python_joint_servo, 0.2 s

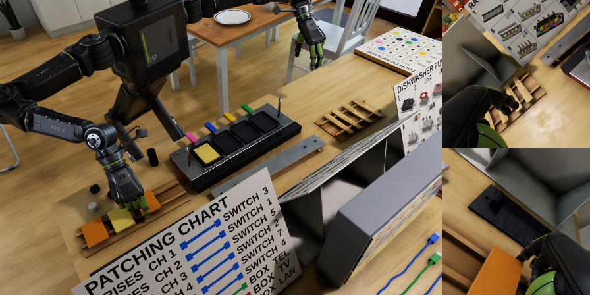R joints 94 87 -104 113 57 -55 53, 449 -444 34, 0 0 -100, 96 -28 0, 49, tips 15 3 125, 15 91 126, 6 44 66, -10 41 58, -21 40 53. L joints 91 65 -75 97 86 -69 10, 533 307 174, 0 0 -100, -92 40 0, 88, tips 15 5 124, 24 -98 125, 6 -99 125, -10 -40 66, -21 -39 59. Torso joints 404. Base. Camera 980 -653 767, -48 51 -71, 76 65 -5
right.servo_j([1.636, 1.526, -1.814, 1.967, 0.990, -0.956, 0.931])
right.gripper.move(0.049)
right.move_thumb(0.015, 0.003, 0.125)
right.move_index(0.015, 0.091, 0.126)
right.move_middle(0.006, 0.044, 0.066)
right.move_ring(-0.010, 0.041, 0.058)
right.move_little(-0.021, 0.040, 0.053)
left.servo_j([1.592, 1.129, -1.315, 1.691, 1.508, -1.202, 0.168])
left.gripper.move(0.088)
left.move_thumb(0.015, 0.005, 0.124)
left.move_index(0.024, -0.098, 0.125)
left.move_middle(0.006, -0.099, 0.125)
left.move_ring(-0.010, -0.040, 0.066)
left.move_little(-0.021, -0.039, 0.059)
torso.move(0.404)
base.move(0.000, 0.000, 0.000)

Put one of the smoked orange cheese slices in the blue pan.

right.servo_j([1.676, 1.480, -1.758, 2.030, 0.995, -1.102, 0.975])
right.gripper.move(0.034)
right.move_thumb(0.015, 0.019, 0.125)
right.move_index(0.016, 0.075, 0.126)
right.move_middle(0.006, 0.043, 0.064)
right.move_ring(-0.010, 0.041, 0.057)
right.move_little(-0.021, 0.041, 0.052)
left.servo_j([1.592, 1.129, -1.315, 1.690, 1.509, -1.202, 0.167])
left.move_index(0.024, -0.098, 0.126)
left.move_middle(0.006, -0.098, 0.125)
left.move_little(-0.022, -0.039, 0.059)
